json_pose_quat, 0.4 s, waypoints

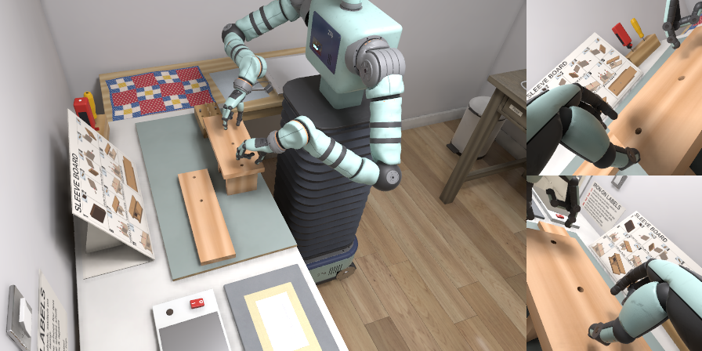R 396 40 1024, 15 26 -95, 86 44 26, 29, tips 13 11 105, 13 68 105, 5 36 62. L 400 216 1025, 18 -23 -96, -91 33 -25, 29, tips 13 -10 105, 13 -68 105, 5 -36 63. Base. Camera 716 1077 1867, -28 -65 -70, -94 35 5
{"right": {"position": [0.396, 0.040, 1.024], "rotation": [0.002, -0.507, -0.848, -0.153], "gripper": 0.029, "thumb": [0.013, 0.011, 0.105], "index": [0.013, 0.068, 0.105], "middle": [0.005, 0.036, 0.062]}, "left": {"position": [0.400, 0.216, 1.025], "rotation": [0.010, -0.561, 0.814, -0.149], "gripper": 0.029, "thumb": [0.013, -0.010, 0.105], "index": [0.013, -0.068, 0.105], "middle": [0.005, -0.036, 0.063]}, "base": [0.000, 0.000, 0.000]}

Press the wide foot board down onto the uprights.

{"right": {"position": [0.404, 0.087, 1.024], "rotation": [-0.021, -0.444, -0.880, -0.168], "middle": [0.005, 0.036, 0.063]}, "left": {"position": [0.407, 0.199, 1.023], "rotation": [0.036, -0.521, 0.837, -0.162]}}
